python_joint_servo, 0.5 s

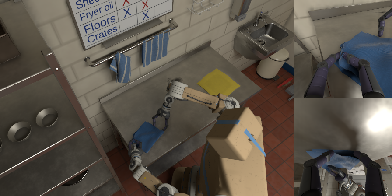R joints 108 1 142 102 70 -2 19, 411 -263 897, 23 53 -82, -91 42 2, 52, tips 0 -32 146, 0 37 148. L joints 65 -10 -86 26 -20 24 143, 550 -132 895, 29 -85 -43, -95 -32 0, 0, tips 0 6 146, 0 -9 149. Torso joints 525. Camera 298 440 2299, 14 -55 -83, -98 -20 -3
right.servo_j([1.891, 0.009, 2.474, 1.783, 1.226, -0.042, 0.323])
right.gripper.move(0.052)
right.move_thumb(0.000, -0.032, 0.146)
right.move_index(0.000, 0.037, 0.148)
left.servo_j([1.132, -0.168, -1.494, 0.461, -0.354, 0.414, 2.497])
left.gripper.move(0.000)
left.move_thumb(0.000, 0.006, 0.146)
left.move_index(0.000, -0.009, 0.149)
torso.move(0.525)

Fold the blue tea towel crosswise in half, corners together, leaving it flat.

right.servo_j([1.901, 0.005, 2.477, 1.781, 1.222, -0.030, 0.367])
right.gripper.move(0.046)
right.move_thumb(0.000, -0.031, 0.146)
right.move_index(0.000, 0.032, 0.147)
left.servo_j([1.132, -0.175, -1.499, 0.446, -0.353, 0.420, 2.497])
left.move_thumb(0.000, -0.024, 0.128)
left.move_index(0.000, 0.035, 0.117)
